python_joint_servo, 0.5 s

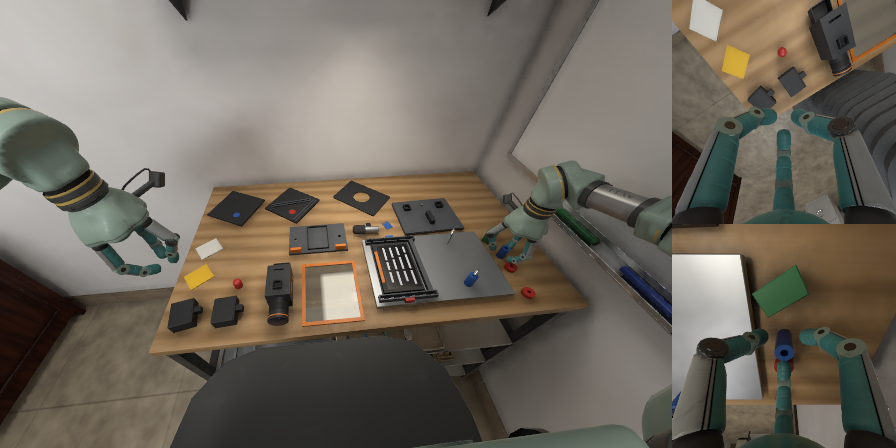R joints 80 66 -94 74 -117 90 -79, 487 -533 812, 0 0 -100, -50 -87 0, 42, tips 0 -29 147, 25 15 147, -25 15 147. L joints 104 65 -92 120 -108 106 -68, 403 284 998, 0 -18 -98, 0 -98 18, 20, tips 0 18 147, 16 -9 147, -15 -9 147. Torso joints 329. Base. Head -6 46. Camera 106 -9 1365, 69 -7 -72, -10 -100 0
right.servo_j([1.390, 1.155, -1.644, 1.287, -2.038, 1.566, -1.377])
right.gripper.move(0.042)
right.move_thumb(0.000, -0.029, 0.147)
right.move_index(0.025, 0.015, 0.147)
right.move_middle(-0.025, 0.015, 0.147)
left.servo_j([1.816, 1.138, -1.607, 2.093, -1.881, 1.853, -1.189])
left.gripper.move(0.020)
left.move_thumb(0.000, 0.018, 0.147)
left.move_index(0.016, -0.009, 0.147)
left.move_middle(-0.015, -0.009, 0.147)
torso.move(0.329)
base.move(0.000, 0.000, 0.000)
head.move(-0.100, 0.799)

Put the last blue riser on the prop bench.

right.servo_j([1.506, 1.197, -1.653, 1.394, -2.091, 1.703, -1.372])
right.move_thumb(0.000, -0.028, 0.147)
left.move_index(0.015, -0.009, 0.147)
left.move_middle(-0.016, -0.009, 0.147)
head.move(-0.100, 0.796)
